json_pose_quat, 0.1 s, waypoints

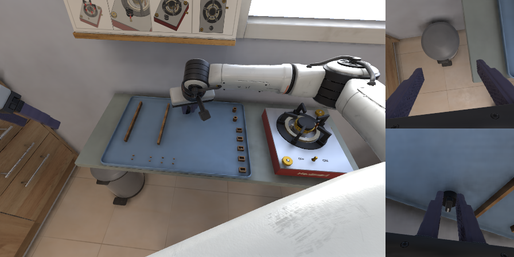R 582 -168 46, 45 -5 -89, 12 99 0, 22. L 590 286 144, 28 -13 -95, -44 -90 0, 93. Base. Head -20 52. Camera 141 -26 519, 58 -21 -79, -34 -94 0
{"right": {"position": [0.582, -0.168, 0.046], "rotation": [0.232, 0.057, 0.971, -0.012], "gripper": 0.022}, "left": {"position": [0.590, 0.286, 0.144], "rotation": [0.035, 0.963, -0.221, 0.152], "gripper": 0.093}, "base": [0.000, 0.000, 0.000], "head": [-0.350, 0.906]}

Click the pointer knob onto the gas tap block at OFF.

{"right": {"position": [0.602, -0.170, 0.041]}, "left": {"rotation": [0.034, 0.963, -0.220, 0.154]}, "head": [-0.349, 0.904]}
